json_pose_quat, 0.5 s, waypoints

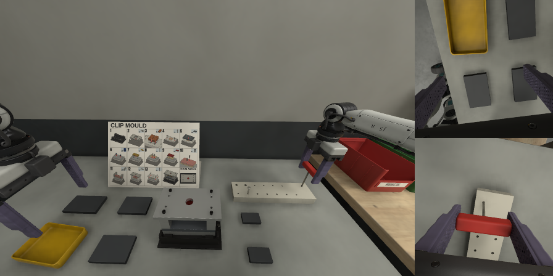R 567 -419 114, 0 0 -100, -100 1 0, 75. L 393 394 179, 0 0 -100, 100 -4 0, 128. Base. Camera 160 -1 527, 86 -1 -51, -1 -100 0
{"right": {"position": [0.567, -0.419, 0.114], "rotation": [0.001, 0.702, -0.712, -0.002], "gripper": 0.075}, "left": {"position": [0.393, 0.394, 0.179], "rotation": [0.002, 0.720, 0.694, 0.000], "gripper": 0.128}, "base": [0.000, 0.000, 0.000]}

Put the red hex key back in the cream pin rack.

{"right": {"position": [0.568, -0.418, 0.095], "rotation": [-0.002, 0.702, -0.712, 0.000], "gripper": 0.097}}
